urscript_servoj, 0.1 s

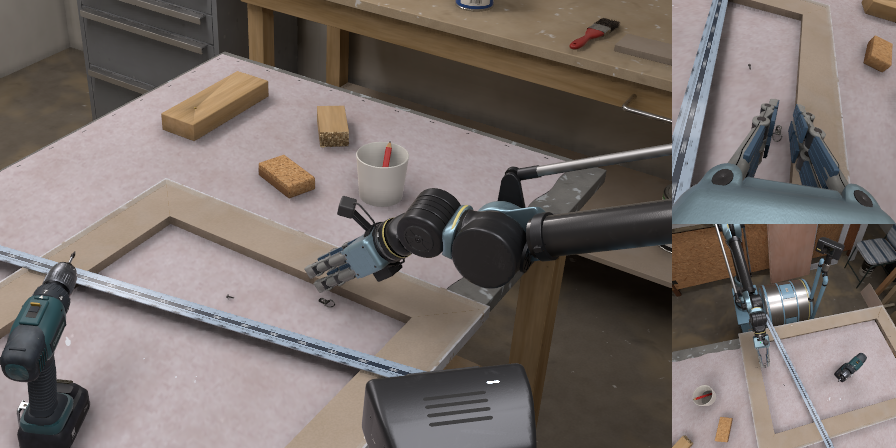R joints -95 1 116 -9 43 11, 229 688 65, 4 73 -68, 100 -5 0, 23. Camera -874 -54 1044, 69 46 -55, 56 -83 1
servoj([-1.6518, 0.0189, 2.0329, -0.1613, 0.7558, 0.1971])
rq_move(205)

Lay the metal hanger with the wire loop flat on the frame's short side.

servoj([-1.6513, 0.0238, 2.0435, -0.1553, 0.7558, 0.1922])
